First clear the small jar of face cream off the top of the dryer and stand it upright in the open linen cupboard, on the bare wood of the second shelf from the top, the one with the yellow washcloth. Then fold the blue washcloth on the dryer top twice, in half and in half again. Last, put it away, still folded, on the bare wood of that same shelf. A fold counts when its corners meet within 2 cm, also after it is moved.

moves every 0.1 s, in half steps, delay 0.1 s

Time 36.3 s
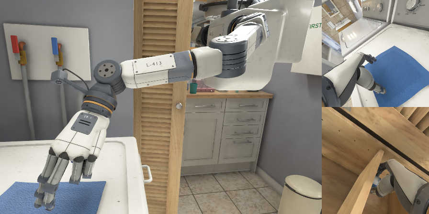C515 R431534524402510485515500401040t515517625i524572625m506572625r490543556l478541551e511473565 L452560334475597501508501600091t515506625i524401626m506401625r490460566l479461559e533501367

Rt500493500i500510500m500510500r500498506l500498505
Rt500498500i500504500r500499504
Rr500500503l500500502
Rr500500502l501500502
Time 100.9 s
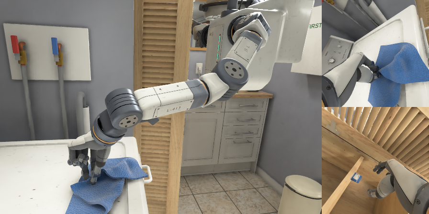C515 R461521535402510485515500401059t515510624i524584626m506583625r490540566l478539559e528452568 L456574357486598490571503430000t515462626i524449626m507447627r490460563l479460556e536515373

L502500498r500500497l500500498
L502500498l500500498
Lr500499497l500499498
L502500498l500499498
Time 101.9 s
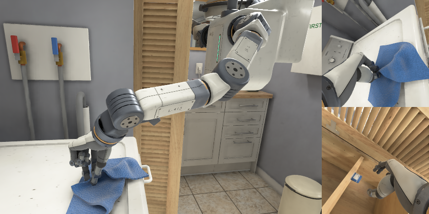C515 R461521535402510485515500401059t515510624i524584626m506583625r490540566l478539559e528452568 L457574357486598490571503430000t515462626i524449626m507447627r490458556l478458551e536515372

L504490500500496502500r499499499
L506482498500492502500
L510470495500490500500
L511464493502486500500
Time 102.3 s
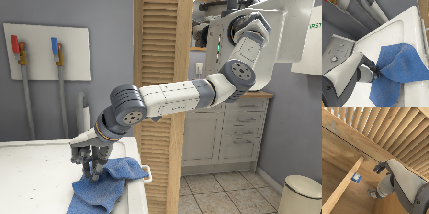C515 R461521535402510485515500401059t515510624i524584626m506583625r490540566l478539559e528452568 L458571356485598489574504433000t515462626i524449626m507447627r490457556l478458551e540516371

L513464493502482500500
L513468491502478500500
L513472487502472498500
L513476485502466498500e536488479
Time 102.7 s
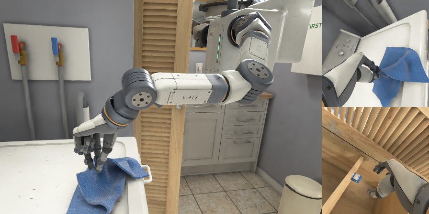C515 R461521535402510485515500401059t515510624i524584626m506583625r490540566l478539559e528452568 L461563354487598488583504445000t515462626i524449626m507447627r489457556l478458551e547515367

L513480483502464500500
L511486483504462498500
L507490481506462496500
L501496482506462494500
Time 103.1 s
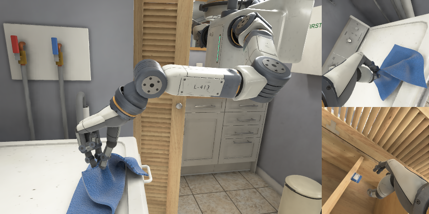C515 R461521535402510485515500401059t515510624i524584626m506583625r490540566l478539559e528452567 L464559350493599488596503473000t514462626i524449626m507447627r489457556l478458551e554513363

L497502482505462492500
L493506483505464490500
L491510483505466490500
L491508487503472492500
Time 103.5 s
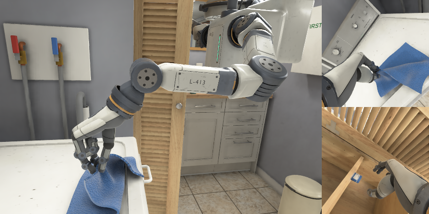C515 R461521535402510485515500401059t515510624i524584626m506583625r490540566l478539559e528452567 L463560347502600491600498497000t514462626i524450626m507447627r489457556l478458551e552512363

L493506491504480494500
L496504494502490496500
L500502498500496498500
L500500500
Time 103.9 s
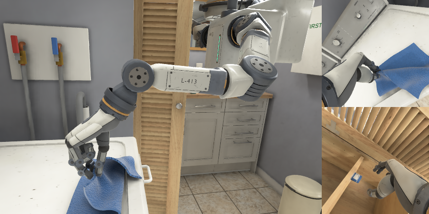C515 R461521535402510485515500401059t515510624i524584626m506583625r490540566l478539559e528452567 L462561345507600494599493509000t514462626i524450626m507447627r489457556l478458551e548513365

hold
hold
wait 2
L496504500502500498500
L492508501
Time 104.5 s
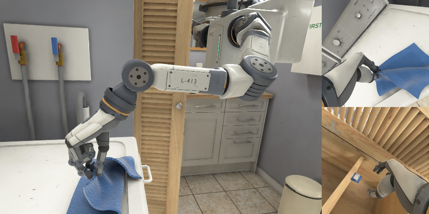C515 R461521535402510485515500401059t515510624i524584626m506583625r490540566l478539559e528452567 L462561345507600494599493510000t514462626i524450626m507447627r489457556l478458551e548513365

L486514499504498496500
L482520495504496494500
L480524498503498492500
L480524498505498492500
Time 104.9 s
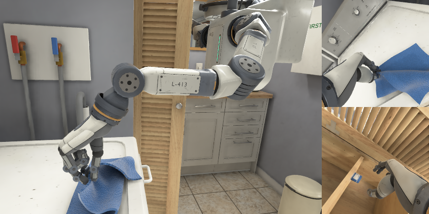C515 R461521535402510485515500401059t515510624i524584626m506583625r490540566l478539559e528452567 L459565345511599497599489511000t514462626i524450626m507447627r489457556l478458551e542513367

L482522497506498494500
L486522499504498496500
L488522499504500496500
L490520499504500496500
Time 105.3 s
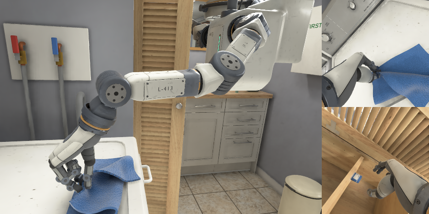C515 R461521535402510485515500401059t515510624i524584626m506583625r490540566l478539559e528452567 L456570345516599501598484512000t514463626i524450626m507447626r489457556l478458551e533511372

L492514501502500496500
L496508500
L498504500
hold
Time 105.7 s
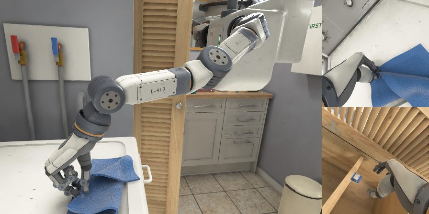C515 R461521535402510485515500401059t515510624i524584626m506583625r490540566l478539559e528452567 L454572345519598502598481511000t514463626i524450626m507447626r489457556l478458551e527508375

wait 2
Lt502486495i499505498m499506497r500500501l500500501
L498500498t502501498i501491501m500493499r500501504l501502502
L496500498500500502500t501517499i502478501m500481499r501502508l501501505
L496500498t501523499i501471500m500476499r500502505l501502504
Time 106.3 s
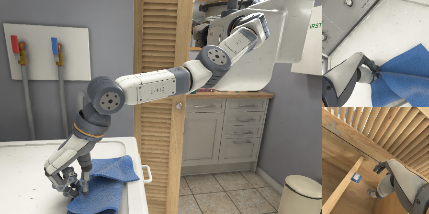C515 R461521535402510485515500401059t515510624i524584626m506583625r490540566l478539559e528452567 L454572345518598502598481511002t514462625i524447626m507444626r490458558l478459552e526508376

L496500496500498504500t500522500i500479499m499479500l500501503
L494496498i498489499m499489500r500500502
L496490496498500506500t500504500r500500502l500500502
L496480494499500510500
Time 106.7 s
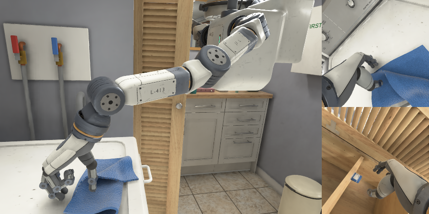C515 R461521535402510485515500401059t515510624i524584626m506583625r490540566l478539559e528452567 L453572344516599502598484512050t515485624i524421626m506421625r490460563l478460556e526508376

L499470492499500514500r500500502
L504462494500502520500r500500502l501500502
L510458501498504526500
L517458511496506530500
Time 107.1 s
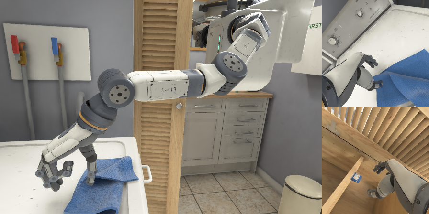C515 R460521535402510485515500401059t515510624i524584626m506583625r490540566l478539559e528452567 L452565343503600501599497511050t515486625i523421626m506420625r490460565l479460558e534511371

L522462522499508534500
L525470534499510536500
L529478542499512536500l500501501
L530484546501514536500
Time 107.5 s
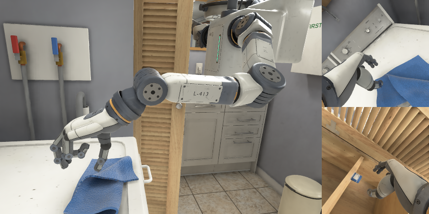C515 R461521535402510485515500401059t515510624i524584626m506583625r490540566l478539559e528452567 L457557349474596499596526503050t515486625i523421626m506420625r490459566l479461559e559518365

L528494546501514536500
L528504546503514536500
L526512544503514534500
L521518540502514530500
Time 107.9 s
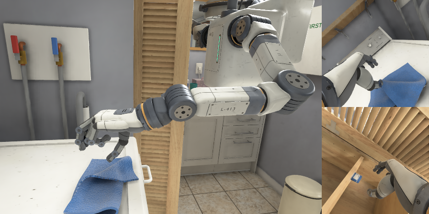C515 R461521535402510485515500401059t515510624i524584626m506583625r490540566l478539559e528452567 L462556358452587503587548495050t515486625i523421626m506420625r490460566l479461560e570520365

L517516531502510522500
L512510519501506514500
L505506510501504508500
hold
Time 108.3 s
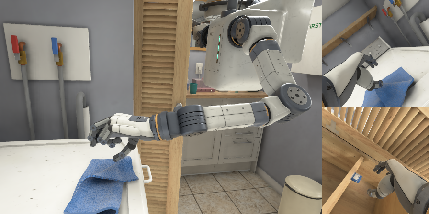C515 R461521535402510485515500401059t515510624i524584626m506583625r490540566l478539559e528452567 L465558364439579508579561490050t515486625i523421626m506420625r490460566l479461560e576529373

hold
hold
L500510498
L500524500
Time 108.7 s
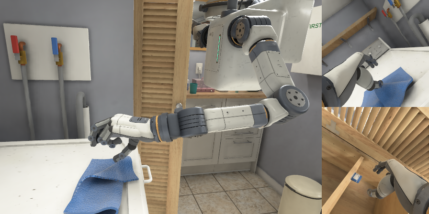C515 R461521535402510485515500401059t515510624i524584626m506583625r490540566l478539559e528452567 L465559364439579508578562490050t515486625i523421626m506420625r490460566l479461560e576530375

L500534502
L500538500
L500532500
L500522500
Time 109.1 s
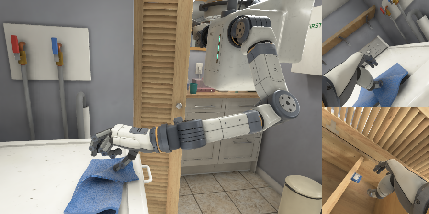C515 R461521535402510485515500401059t515510624i524584626m506583625r490540566l478539559e528452567 L465567364439579508578562490050t515486625i523421626m506420625r490460566l479461560e574534380

L502512500
L506506502
L512500503e514494495
L516496503
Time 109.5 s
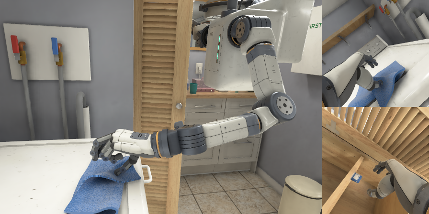C515 R461521535402510485515500401059t515510624i524584626m506583625r490540566l478539559e528452567 L465568364439579508578562490050t515485625i523421626m506420625r490460566l479461560e574535381

L520494504
L518492505
L518494503
L516494501
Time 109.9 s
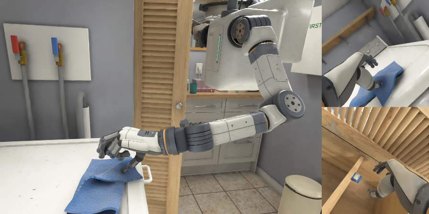C515 R461521535402510485515500401059t515510624i524584626m506583625r490540566l478539559e528452568 L470567365439579508578562490050t515485625i523421626m506420625r490460566l479461560e578534380

L510486501
L508478499
L520474496500502502500
L538476493502504506500
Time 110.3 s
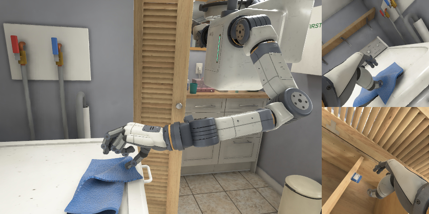C515 R461521535402510485515500401059t515510624i524584626m506583625r490540566l478539559e528452568 L472563365439579508578562490050t515485625i523421626m506420625r490459566l479461560e582532379

L557488489503506510500
L571500486503508514500
L573516486503510516500
L565532487503510514500
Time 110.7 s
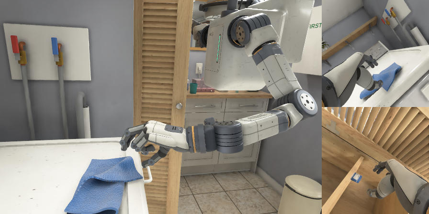C515 R461521535402510485515500401059t515510624i524584626m506583625r490540566l478539559e528452568 L485561363433573512572568487050t515485625i523421626m506420625r490460566l479461560e589533384

L543548490503508512500
L524558494501504508500e477516514
L508552497500502504500e476510506
L502538500500502502500e478508502
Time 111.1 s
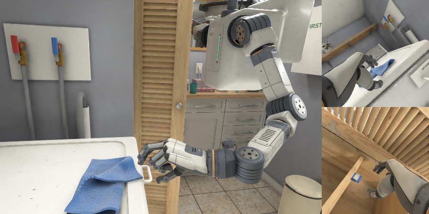C515 R461521535402510485515500401059t515510624i524584626m506583625r490540566l478539559e528452568 L493572361428568516566574485050t515485625i523421626m506420625r490460566l479461560e589537390

L500520502e488504501
hold
hold
hold
L492502499500502500500t500498500i500501500m500501500
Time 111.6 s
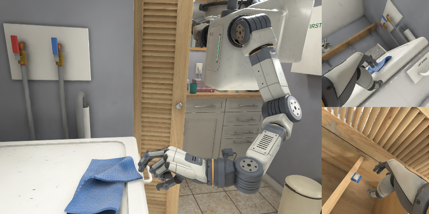C515 R461521535402510485515500401059t515510624i524584626m506583625r490540566l478539559e528452568 L493575362428567517565574485050t515485625i523421626m506420625r490460566l479461560e586538391

L484504499500504500500t501493499i500504499m500503499r500500499l500499499
L478506502500506500500t500498500i500501500m500501500r500501500l500499500
L476510502500508500500t500494499i500503499m500503499r500500499l500500499
L480516502t500499500i500501500m500501500r500500501l501500500
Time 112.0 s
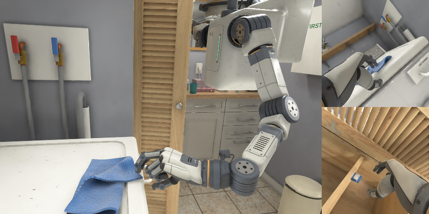C515 R461521535402510485515500401059t515510624i524584626m506583625r490540566l478539559e528452568 L490576362428567519565574483044t515481624i523423625m506422625r490460565l478461559e582539389

L488516501500502500500t500495500i500503500m500503500r500500499l501500499
L496514502t500500501i500500501m500500501r500500501l500500501
L502508500502500502500t500502500m500501500
L510506497502500506500l500500501
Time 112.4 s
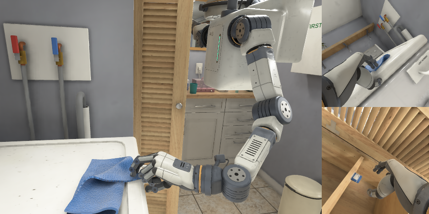C515 R461521535402510485515500401059t515510624i524584626m506583625r490540566l478539559e528452568 L488579362429567521564574481039t515478624i523425625m506424625r490460565l479461559e577539388

L514506495503500512500
L516506495503500514500i500501499
L518506495503500512500i500502499m501501500
L514504497503500510500
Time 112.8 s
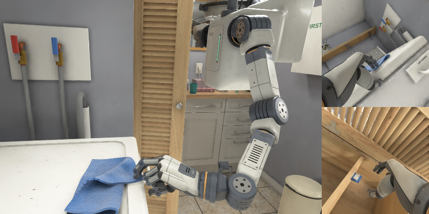C515 R461521535402510485515500401059t515510624i524584626m506583625r490540566l478539559e528452568 L490580361424561523558579483043t515481624i523424626m506424625r490460566l479461560e575539388

L510504497503500508500
Lm500502500
hold
L500500500
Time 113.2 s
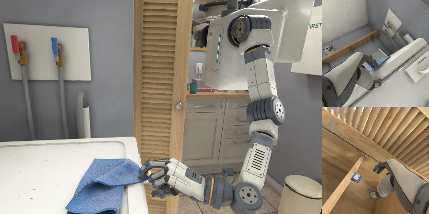C515 R461521535402510485515500401059t515510624i524584626m506583625r490540566l478539559e528452568 L492581361420556524554583484042t515481624i524424625m507424625r490460566l479461560e573539388

hold
Lt500496500i500505500m500506500
L500500500
L498498500t500496500
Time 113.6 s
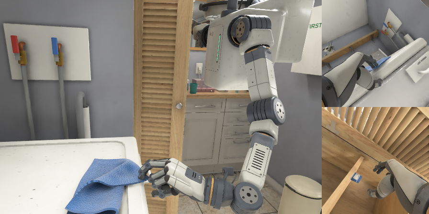C515 R461521535402510485515500401059t515510624i524584626m506583625r490540566l478539559e528452568 L492580361421556524554583484041t515481624i524425625m507424626r490460566l479461560e573539388

L498498500t500497500i500505500m499506499
L498498500t500497500i500505500m499506499
L498498500t500497500i500505500m500506499
L496498502t500497500i500505500m500506500
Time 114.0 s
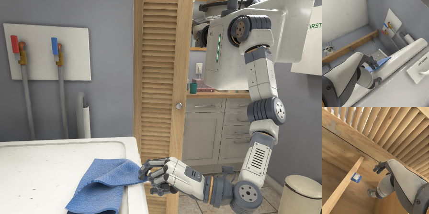C515 R461521535402510485515500401059t515510624i524584626m506583625r490540566l478539559e528452568 L492579361421556524554583484031t515476624i524430626m506429626r490460566l479461560e574539388

L496496502t500497500i500506500m500505500
L498496502t500497500i500506500m500505500
L498498502t500502500i500506499m500506499
L496498500i500507499m500506499
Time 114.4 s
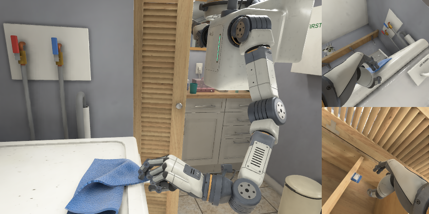C515 R461521535402510485515500401059t515510624i524584626m506583625r490540566l478539559e528452568 L491578361421556524554583484023t515473624i524436626m506434626r490460566l479461560e574540389

L496496500m500506499
L496496500t500501500i499505500m500506500
L498496500i499505500m500505500
L498496500i499505500m500506500
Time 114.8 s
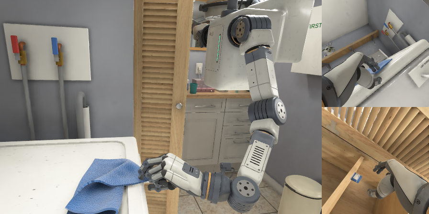C515 R461521535402510485515500401059t515510624i524584626m506583625r490540566l478539559e528452568 L490577361421556524554583484021t515475624i524440625m507439625r490460566l479461560e574540389

L496496502i500506499m500506499
Li500506499m500507499
L498500500i500506500m500506499
Lm500506499
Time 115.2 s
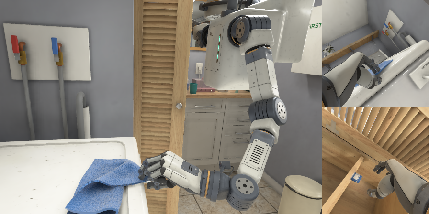C515 R461521535402510485515500401059t515510624i524584626m506583625r490540566l478539559e528452568 L490576362421556524554583484016t515475624i524446625m507444626r490460566l479461560e575540389

Li500506499m499507499
Li499506498m499507499
Lt500496500i499504499m499503499
Lt500491499i498505498m499505497r500500498l500500499
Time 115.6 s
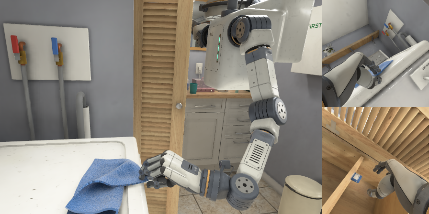C515 R461521535402510485515500401059t515510624i524584626m506583625r490540566l478539559e528452568 L490576362420556524553583484012t515475624i525449626m507448627r490460566l479461560e575540389

Lt500493500i499504499m500502499r500500499l501500500
Lt500494500r500500501
Lt500496501i500501500r500500501
Lt500495500m500502499
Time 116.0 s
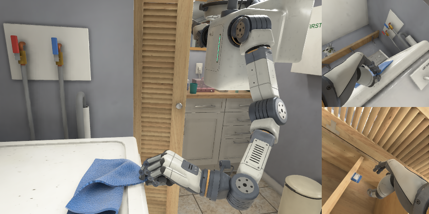C515 R461521535402510485515500401059t515510624i524584626m506583625r490540566l478539559e528452568 L490576361420556524553583484004t515468624i524451625m507447626r490460566l479461560e575540389

Lt500494500
Lt500494500i499501500
Lt500494500
Lt500493500
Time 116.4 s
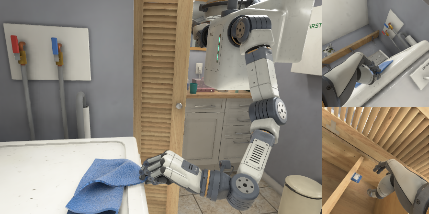C515 R461521535402510485515500401059t515510624i524584626m506583625r490540566l478539559e528452568 L490576361420556524553583484000t515463625i524449626m507447626r490460566l479461560e575540389

Lt500496499i499504499m499503499
L498502502t501491497i498507498m499506498r500500499l500500499
L498498502500500498500t501490496i498508497m499508497r500500497l500500497
L496490502500502494500
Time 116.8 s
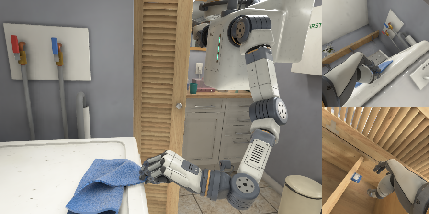C515 R461521535402510485515500401059t515510624i524584626m506583625r490540566l478539559e528452568 L490576362421556524554583484000t515462625i524450626m506448626r490460566l479461559e575540389

L494480502497502488500r500500497
L490470505495504484500r500500497l500500498
L483464509492506481500e532482475
L475464514492508477500t501489497r500499498l500499498
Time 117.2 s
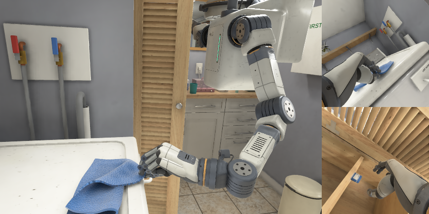C515 R461521535402510485515500401059t515510624i524584626m506583625r490540566l478539559e528452568 L489571362427564524561577481000t515462625i524451625m506450626r490460562l479461556e580539388

L469466519490510475500t501492497i499504498m500503498r500499498l500499498
L466470521490510473500
L462474521488512471500t501491497i498505498m500504498r500499499
L460476521488512471500
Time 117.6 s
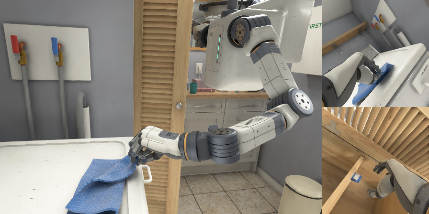C515 R461521535402510485515500401059t515510624i524584626m506583625r490540566l478539559e528452567 L481564367446581523575558468000t515462625i525451625m507450625r490459560l478460554e582530376

L460480521488512471500
L460484521486512471500t501489497r500499499l500500499
L460490521486512471500t501488497i498506498m499505498r499499498l500499498
L461494519484512471500t501489497i498505498m499504498
